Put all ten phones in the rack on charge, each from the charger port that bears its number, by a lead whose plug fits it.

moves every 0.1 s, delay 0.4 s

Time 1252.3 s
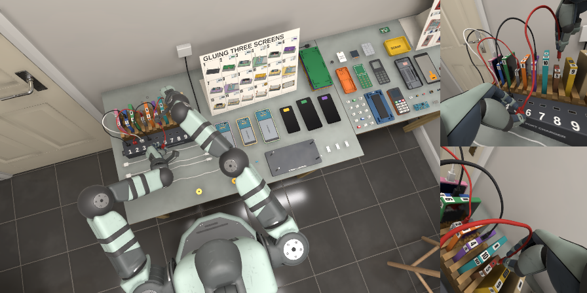C574 R456766371494600501455496589000t513532604i514546605m505537558r492535551e517715299 L449786331529579554588501453004t512473605i513449605m505463552r492464547e422702267

R502505498501500502500
R501504498500500502500
hold
R501501498
hold
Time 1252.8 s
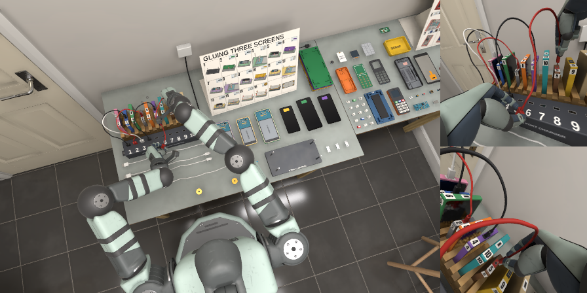C574 R456769371491600502455494589000t513532604i514546605m505537558r492535551e522716302 L449786331529579554588501453004t512473605i513449605m505463552r492464547e422702267

R502500498
hold
hold
hold
hold
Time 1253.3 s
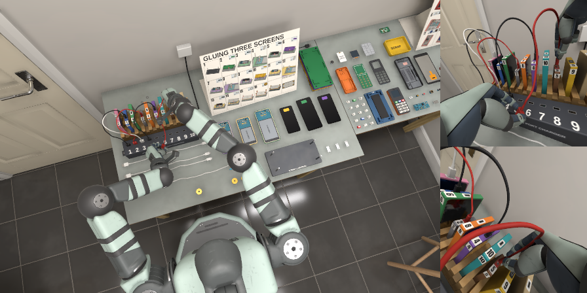C574 R455771371489599502455493589000t513532604i514546605m505537558r492535551e523717303 L449786331529579554588501453004t512473605i513449605m505463552r492464547e422702267

hold
R503499497
hold
R503499498
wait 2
R502500500
hold
R502500500
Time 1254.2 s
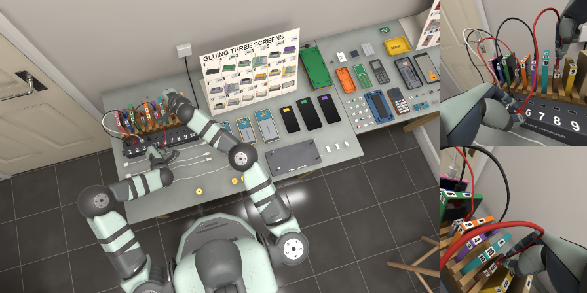C574 R456771371489599502455493589000t513532604i514546605m505537558r492535551e524716303 L449786331529579554588501453004t512473605i513449605m505463552r492464547e422702267

hold
hold
hold
hold
hold
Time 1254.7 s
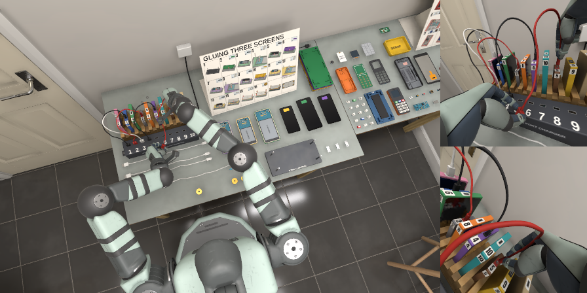C574 R456771371489599502455493589000t513532604i514546605m505537558r492535551e524717303 L449786331529579554588501453004t512473605i513449605m505463552r492464547e422702267

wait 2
R501500498
hold
R502501498
R502501498
R502501498
R502501498
R502501498
hold
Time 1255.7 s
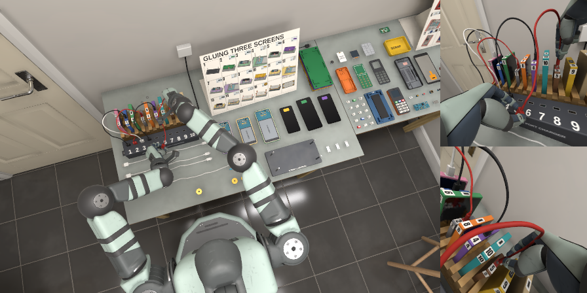C574 R456771371489599502455493589000t513532604i514546605m505537558r492535551e524717303 L449786331529579554588501453004t512473605i513449605m505463552r492464547e422702267

hold
hold
hold
R501501498
hold
hold
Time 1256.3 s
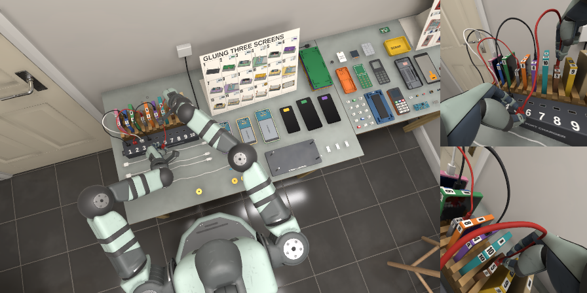C574 R456772371489599502455493589000t513532604i514546604m505537558r492535551e524717303 L449786331529579554588501453004t512473605i513449605m505463552r492464547e422702267

R501501499
hold
hold
hold
hold
hold
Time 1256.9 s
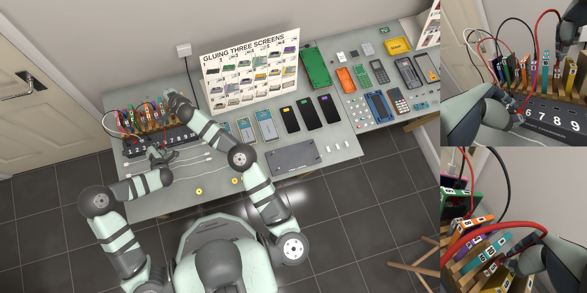C574 R456772371489599502455493589000t513532604i514546604m505537558r492535551e524717303 L449786331529579554588501453004t512473605i513449605m505463552r492464547e422702267

R501501497
hold
R501501498
hold
hold
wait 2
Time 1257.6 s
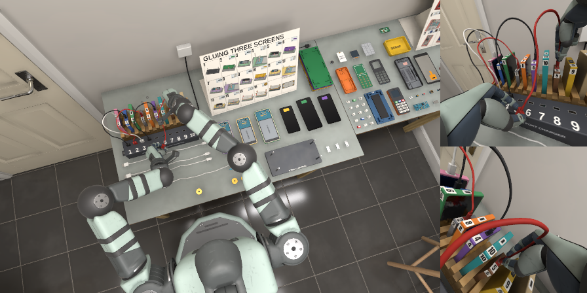C574 R456772371489599502455493589000t513532604i514546604m505537558r492535551e524717303 L449786331529579554588501453004t512473605i513449605m505463552r492464547e422702267

R501501498
R501502498
hold
hold
hold
hold
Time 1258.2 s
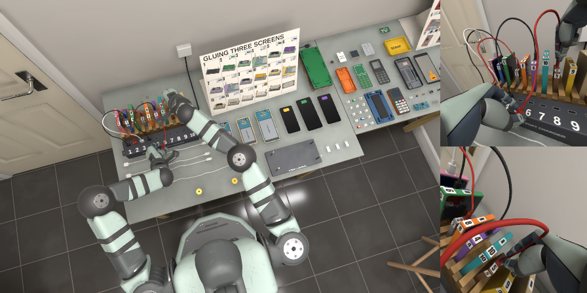C574 R456773371489599502455493589000t513532603i514546604m505537558r492535551e523718303 L449786331529579554588501453004t512473605i513449605m505463552r492464547e422702267

hold
hold
hold
R501502498t501504499i501496499m500500499r500500499
Rm500500498
Rr500500498
Rm500500498
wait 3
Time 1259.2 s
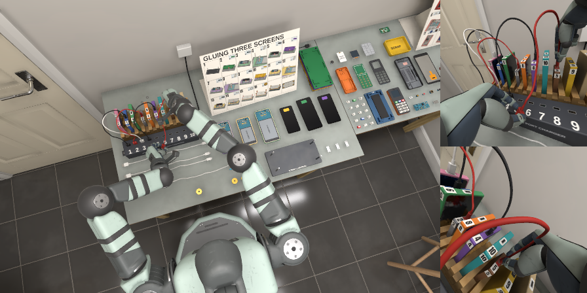C574 R455773371489599502455493589000t513532603i514546604m505537557r492535550e523718303 L449786330529579554588501453004t512473605i513449605m505463552r492464547e422702267

hold
hold
R502502499
R502503499
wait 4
R501502498
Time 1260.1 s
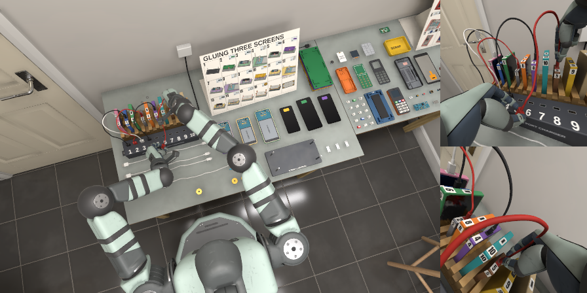C574 R456773371489599502455493589000t513532604i514546604m505537555r492535549e523718303 L449786330529579554588501453004t512473605i513449605m505463552r492464547e422702267

hold
hold
R501503498
hold
hold
R501503498
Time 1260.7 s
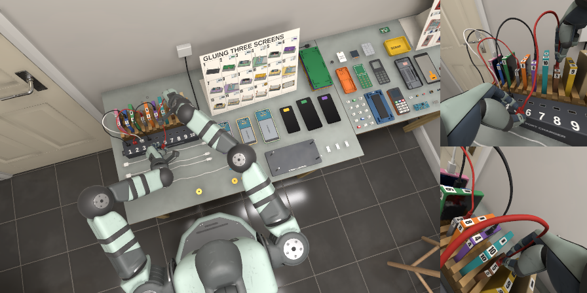C574 R456773371489599502455493589000t513532604i514546604m505537555r492535549e523718303 L449786330529579554588501453004t512473605i513449605m505463552r492464547e422702267

hold
hold
hold
R501504498
R501505498
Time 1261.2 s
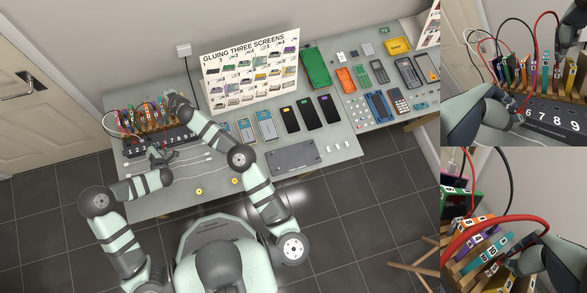C574 R455773371489599502455493589000t513532604i514546604m505537555r492535549e523718303 L449786330529579554588501453004t512473605i513449605m505463552r492464547e422702267

hold
hold
hold
hold
hold
R502505498
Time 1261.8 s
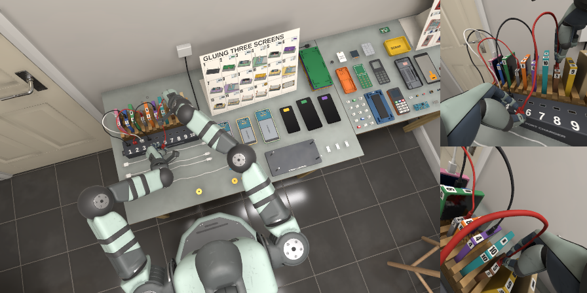C574 R455773371489599502455493589000t513532604i514546604m505537555r492535549e523718303 L449786330529579554588501453004t512473605i513449605m505463552r492464547e422702267

hold
hold
hold
R501505498
hold
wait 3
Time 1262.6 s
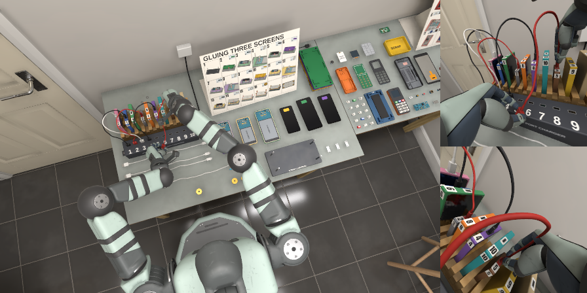C574 R455774371489599502455493589000t513532604i514546604m505537555r492535549e523718303 L449786330529579554588501453004t512473605i513449605m505463552r492464547e422702267

hold
R501506498
hold
hold
R502506498
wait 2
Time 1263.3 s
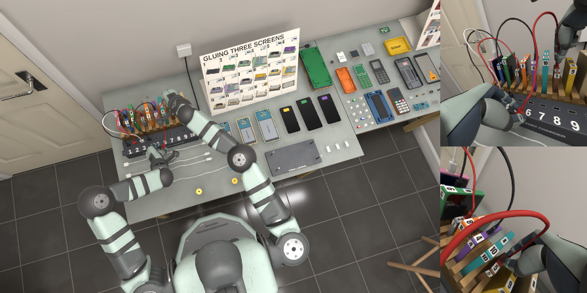C574 R455774371489599503455493589000t513532604i514546604m505537555r492535549e523718303 L449786330529579554588501453004t512473605i513449605m505463552r492464547e422702267

hold
hold
hold
R501504499
hold
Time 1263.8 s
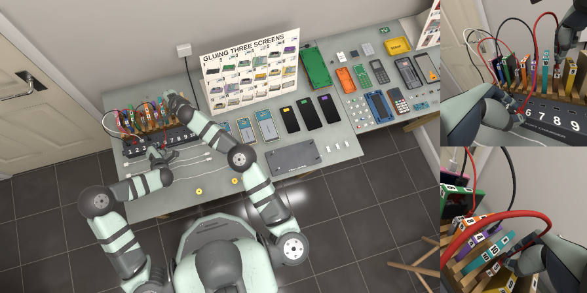C574 R455774371489599502455493589000t513532604i514546605m505537555r492535549e524719303 L449786330529579554588501453004t512473605i513449605m505463552r492464547e422702267

hold
R502504498
hold
hold
hold
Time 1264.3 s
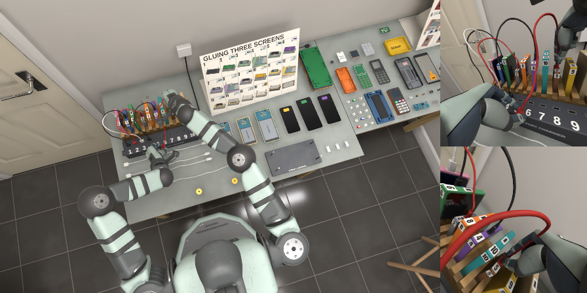C574 R455774371489599502455493589000t513532604i514546605m505537555r492535549e523719303 L449786330529579554588501453004t512473605i513449605m505463552r492464547e422702267

hold
R501505498
R502505498
R502505498
hold
hold
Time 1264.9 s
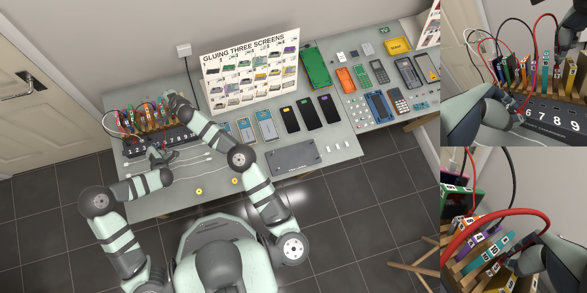C574 R455774371489599502455493589000t513532604i514546605m505537555r492535549e523719303 L449786330529579554588501453004t512473605i513449605m505463552r492464547e422702267

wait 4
R501503498
R501501498t500503499i500497499
R502500498t500501500i500499500
R502500499t500499500i500501500
hold
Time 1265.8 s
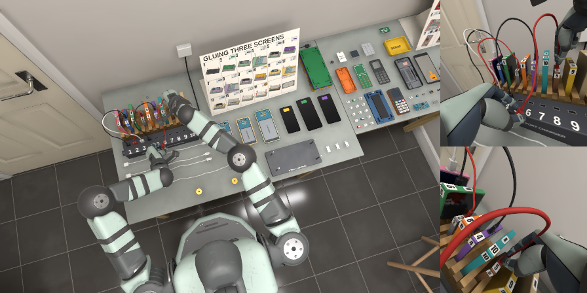C574 R455775371489599502455493589000t513532604i514546605m505537555r492535549e523719303 L449786330529579554588501453004t512473605i513449605m505463552r492464547e422702267

R501500498t500499500i500501500
Rt500499500i500502500
Rt500496500i499504500
Rt500493500i499507500m500500502r500500502
Rt500493500i499507500m500500504r500499504
R502499498t500496501m500500504r500499505
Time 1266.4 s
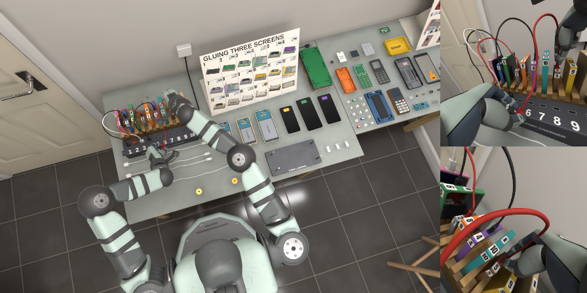C574 R455774371489599502455493589000t513530604i514547605m505537555r492535549e523719303 L449786331529579554588501453004t512473605i513449605m505463552r492464547e422702267

Ri499502501m500500504
Rm500499503r500500502
Rm500500502r500500501
Rm500500502r500500501
hold
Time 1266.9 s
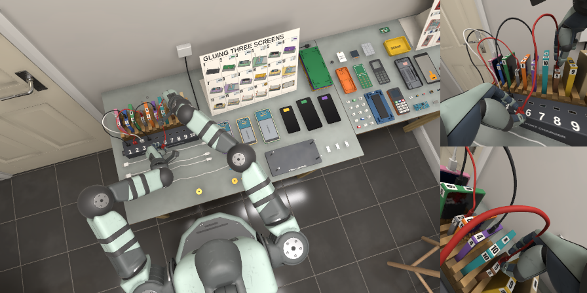C574 R455775371489599502455493589010t513523604i513555605m505537559r492534553e523719303 L449786331529579554588501453004t512473605i513449605m505463552r492464547e422702267

R502499498t500499500i500501500
R505495499
R508490499
R513484500
R516480499
R519476497
R520476494
R520484491499496500500
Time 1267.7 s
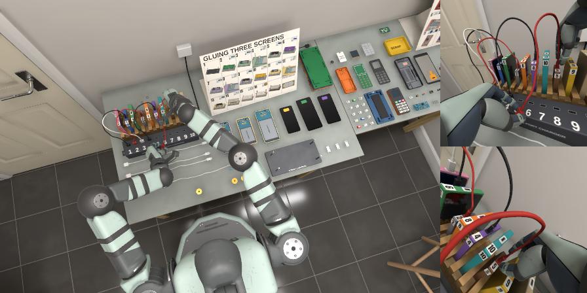C574 R457773372489599502455493589012t513522605i513557606m505536562r492534555e525717304 L449786331529579554588501453004t512473605i513449605m505463552r492464547e422702267

R519494488498491500500e530497509
R518501485497487500500 Le497504501
R518503483497486501500
R517505480497485501500
R514504479497485501500t500499500
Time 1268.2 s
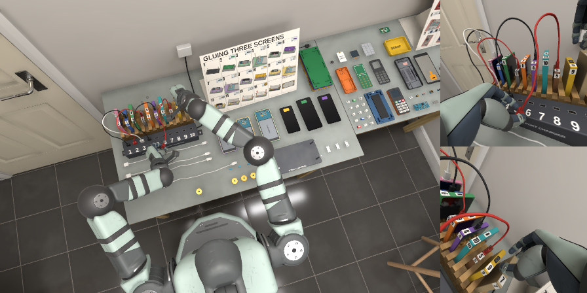C574 R466763369489599501451494587012t512522605i513557606m505536563r492534555e540709308 L449786330529579554588501453004t512473605i513449605m505463552r492464547e422702267

R510508480496487500500
R507512482497489500500
R505519484497490500500
R504524484498490501500i500501500
R504527486498491501500
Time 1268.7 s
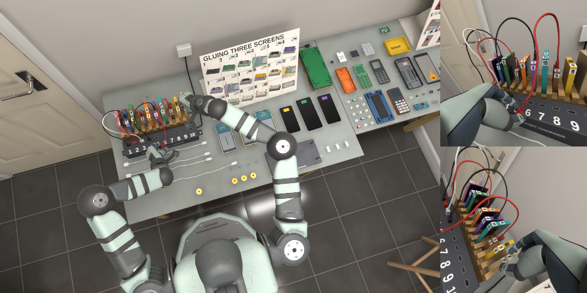C574 R474765360489599493431497572012t512522605i513557606m505536563r492534555e556710310 L449786331529579554588501453004t512473605i513449605m505463552r492464547e421702267

R503527489498492500500
R502523492498493500500
R500516493499495500500
R500508496
hold
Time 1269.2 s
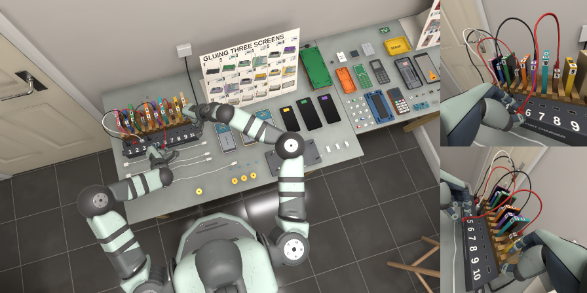C574 R477776353490599487420499560013t512521605i513557606m505536563r492534555e561716312 L449786331529579554588501453004t512473605i513449605m505463552r492464547e421702267

hold
hold
hold
R499499499
hold
hold
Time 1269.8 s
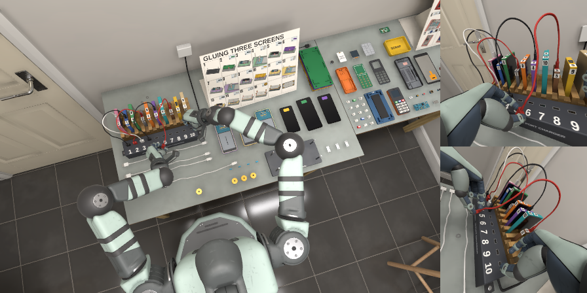C574 R477782351491598485416500555013t512521605i513557606m505536563r492534555e561718312 L449786331529579554588501453004t512473605i513449605m505463552r492464547e421702267

hold
B499496500
B496485500
B492473500
R505499500 B491469500
B494476499
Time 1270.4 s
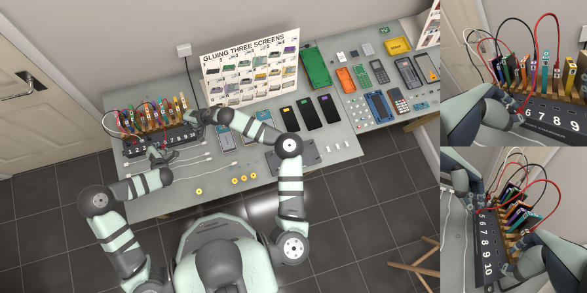C574 R477782351491599485416501555013t512521605i513557606m505536563r492534555e561718312 L449786331529579554588501453004t512473605i513449605m505463552r492464547e422702267

hold
hold
hold
hold
hold
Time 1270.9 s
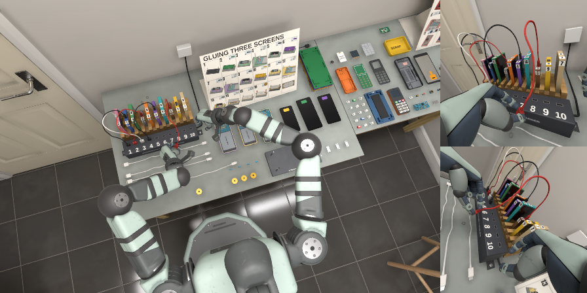C574 R491781352490598485417500555013t512521605i513557606m505536563r492534555e572718312 L464785331528579554588502452004t512473605i513449605m505463552r492464547e433702268

hold
R503499499
hold
hold
hold
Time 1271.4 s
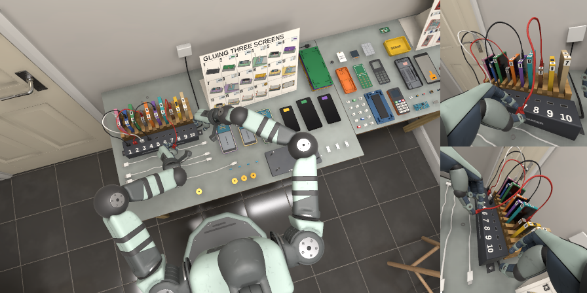C574 R489782352491598485416500555013t512521605i513557606m505536563r492534555e572718313 L461785331529579554588501452004t512473605i513449605m505463552r492464547e433702268

hold
hold
L500499499501498500500
R499499499 L499498500502496500500
R498500499 L499498500504494500500
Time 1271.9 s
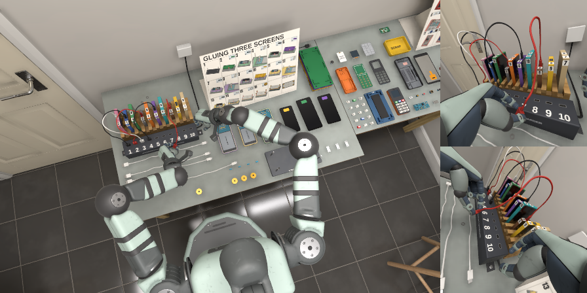C574 R488782352491598485416501555013t512521605i513557606m505536563r492534555e572718313 L461786331529579554588501452004t512473605i513449605m505463552r492464547e433702268

R498500499 L498498500505492501500
R498500498 L497499500505490501500e523502512
R498500498500499500500 L497499501505489501500e529498512
R498500498 L496498502506489500500e532497511
R498500499 L496498502507489500500e532499510
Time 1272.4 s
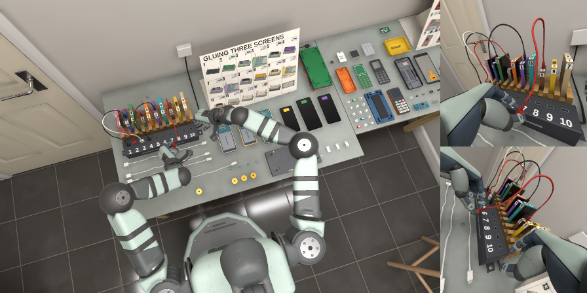C574 R488782352491599485416501555013t512521605i513557606m505536563r492534555e572718313 L460785332524576560592503460004t512473605i513449605m505463552r492464547e437703270

R497500498 L495499502506488501500e532501509
R497500498500499500500 L494499502506488501500e532503508
R497499498 L494499502506488501500e530503506
R497499499 L494499502506489501500e529505505
R497500499 L494500502506489500500e528506505
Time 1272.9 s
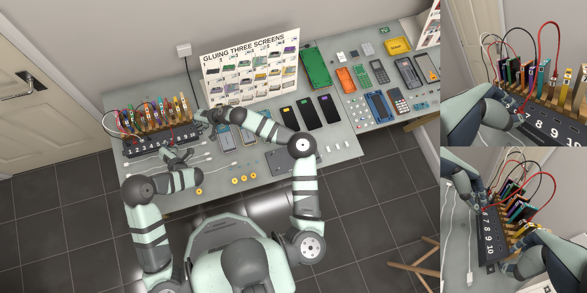C574 R486782351491598485416501554013t512521605i513557606m505536563r492534555e570718313 L458785333510570571598507479004t512473605i513449605m505463552r492464547e453702276

R497500499 L494500502506489500500e526507504
R496501498501499500500 L493501502506488501500e525509503
R496500498 L493501503506488501500e523512503
R497499498 L492501504506489500500
R497499498 L492502503506489500500
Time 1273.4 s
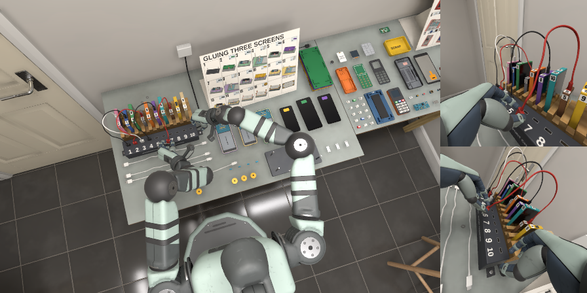C574 R485782351491598485416501554013t512521605i513557606m505536563r492534555e569718313 L454784335496562578600509498004t512473605i513449605m505463552r492464547e465703278

R497501498 L491503503506488501500
R496500499500499500500 L490502504506488501500
R497500499 L489502504506489501500e510517503
R496499498 L489502504506489500500e513515502
L490503503506490500500
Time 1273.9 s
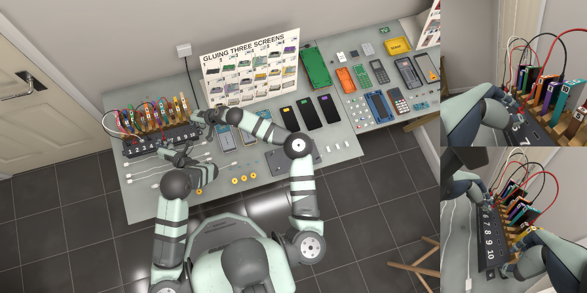C574 R483783351491599486415500553013t512521605i513557606m505536563r492534555e568719313 L450785338479554582598509519004t512473605i513449605m505463552r492464547e475709280

R497499498 L490505503505491500500
L491506502503494501500
R497499498 L492505501502496501500
L495503500502498500500
hold
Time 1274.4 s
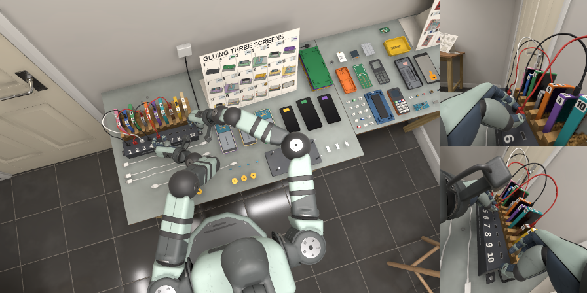C574 R482783351491599485415500552013t512521605i513557606m505536563r492534555e566719313 L443787340462544581591506540004t512473605i513449605m505463552r492464547e480719282

hold
hold
hold
L499501498
L499502498
L499502499
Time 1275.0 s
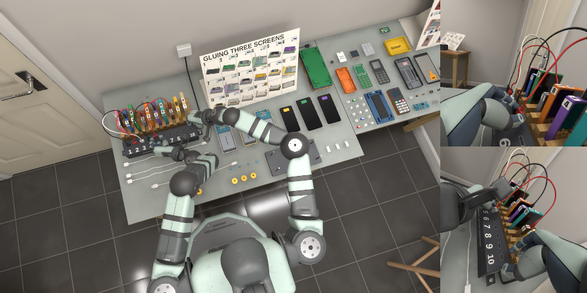C574 R481783351491599485415500552013t512521605i513557606m505536563r492534555e565718313 L441789341458542581590506544004t512473605i513449605m505463552r492464547e480722282

L499502499
hold
L500501498
L500501499
L500501499
L500501498
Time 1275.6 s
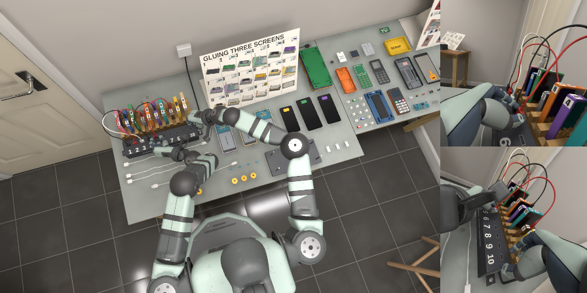C574 R481783351491599485415500552013t512521605i513557606m505536563r492534555e565718313 L441790341458542581590506544004t512473605i513449605m505463552r492464547e479723282

L500501498
hold
L499502499t500489497i501510497
L499499499t501487496i502512496
Lt501485495i503514495
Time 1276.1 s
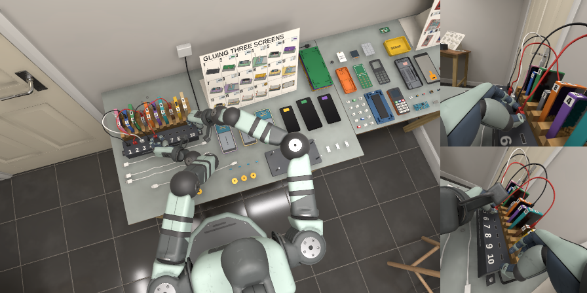C574 R481783351491599485415500552013t512521605i513557606m505536563r492534555e565718313 L441790341458542581590506544004t512473605i513449605m505463552r492464547e480724282

hold
hold
hold
hold
Li500513495
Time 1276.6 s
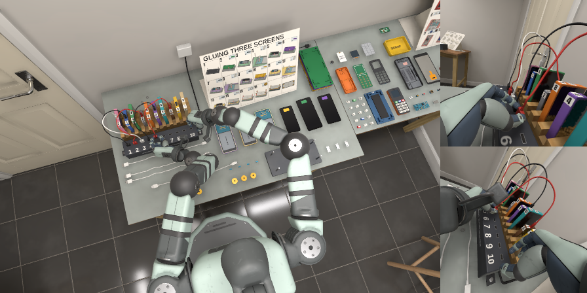C574 R481783351491599485415500552013t512521605i513557606m505536563r492534555e565719313 L441790341458542581590506543004t512472605i515449605m505463552r492464547e479724282

Lt503491497i499509497
hold
hold
Li501509497
hold
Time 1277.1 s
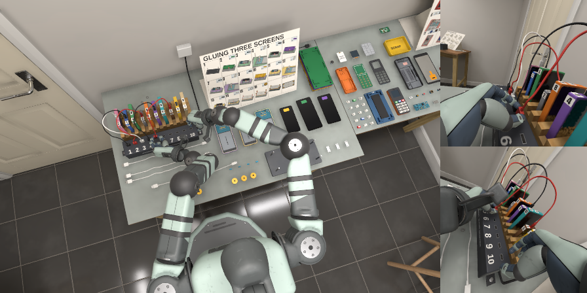C574 R481783351491599485415500552013t512521605i513557606m505536563r492534555e565718313 L441790341458542581590506544004t511472604i514449605m505463552r492464547e479724282

hold
hold
L501500499
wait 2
L501500499
hold
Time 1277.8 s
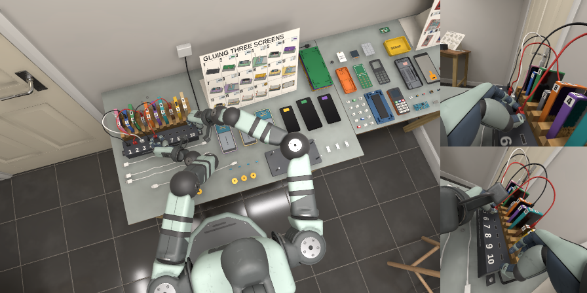C574 R481783351491599485415500552013t512521605i513557606m505536563r492534555e565718313 L441790341458542581590506544004t512473604i513449605m505463552r492464547e480724282

L501501499
L500501499
L500502499t502489497i502510497
Lt502487496i502512496
L500499499t502484495i502514494
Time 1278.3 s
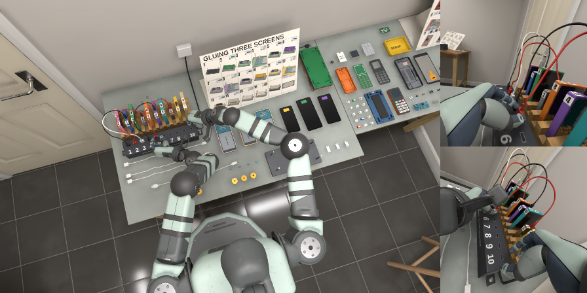C574 R481783351491599485415500552013t512521605i513557606m505536563r492534555e565718313 L441790341458542581590506544004t512473604i513449605m505463552r492464547e480724282

L499499499t502483494i502516493
hold
Li503515494
hold
hold
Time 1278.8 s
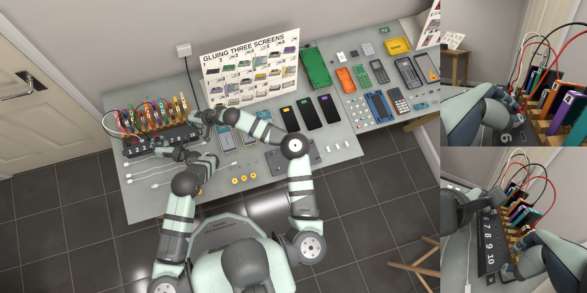C574 R481783351491599485415500552013t512521605i513557606m505536563r492534555e565719313 L442791341458542581590506544004t512472604i513450605m505463552r492464547e480724282

Lt502485495i501514495
Lt502489497i500509497
Li501510497
L499501499t503482493i503517493m500500501
Lt504473488i505525487
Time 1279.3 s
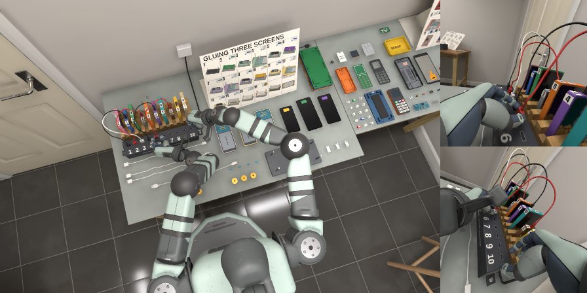C574 R481783351491599485415500552013t512521605i513557606m505536563r492534555e565719313 L442791341458542581590506543003t512472604i514450605m505463552r492464547e480724282

L499502499t504468484i506529483
Lt505466482i507532481
Lt505464480i507532480
L499502499m500499500
hold
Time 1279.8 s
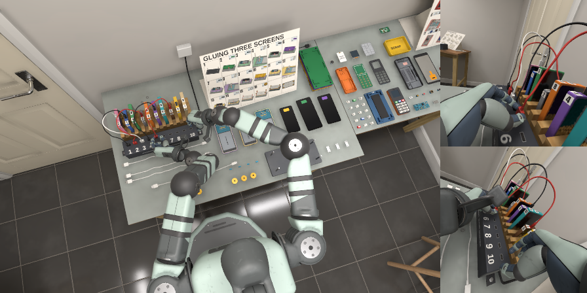C574 R481783351491599485415500552013t512521605i513557606m505536563r492534555e565718313 L441791341458542581590506544003t512472604i513450605m505463553r492464547e480724282

L499503499
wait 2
L499502499
L500502499
L500501499
hold
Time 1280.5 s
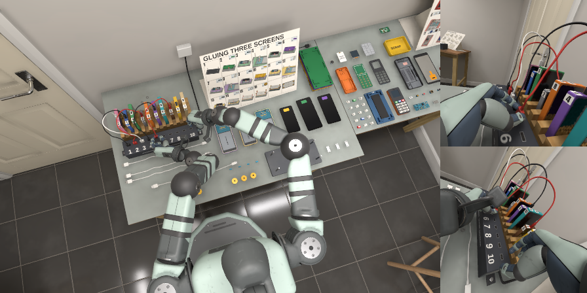C574 R481783351491599485415500552013t512521605i513557606m505536563r492534555e565719313 L441791341458542581590506544003t512472604i514450604m505462553r492464547e480725282

L500501499
hold
L500501499
L500501499
hold
L500501499
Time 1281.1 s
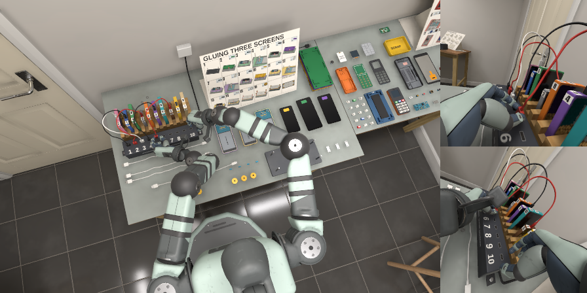C574 R481783351491599485415500552013t512521605i513557606m505536563r492534555e565719313 L442791341458542581590506544003t511472604i514450604m505462553r492464547e480725282

hold
hold
Lt509465480
hold
hold
